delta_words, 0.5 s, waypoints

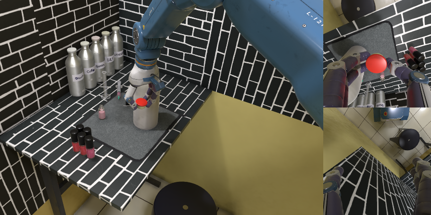R 595 260 783, 0 100 0, -96 0 -28, 126, tips 0 -75 146, 12 74 147, -12 74 147. L -31 516 694, -7 99 9, -79 0 -61, 26, tips 0 23 146, 12 -21 147, -12 -20 146. Camera 703, 4 61 80, 100 -7 0

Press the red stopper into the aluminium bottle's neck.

R right 0 tipaway 0 L right 50 up 67 away 53 tipaway 2 cw 10 tipleft 1 close 2t500498499i500501500m500500500
